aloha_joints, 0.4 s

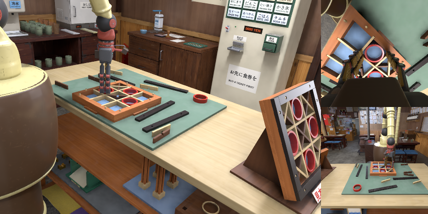R joints -1 7 50 98 0 25 -134, 479 9 63, -1 0 -100, 70 71 -1, 78. Torso joints 282. Base. Camera -249 -889 507, 71 56 -42, 65 -76 8
[-0.018, 0.122, 0.874, 1.718, 0.001, 0.431, -2.343, 0.59, 0.282, 0.000, 0.000, 0.000]

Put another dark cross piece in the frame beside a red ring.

[-0.024, 0.109, 0.866, 1.724, -0.002, 0.446, -2.322, 0.29, 0.282, 0.000, 0.000, 0.000]
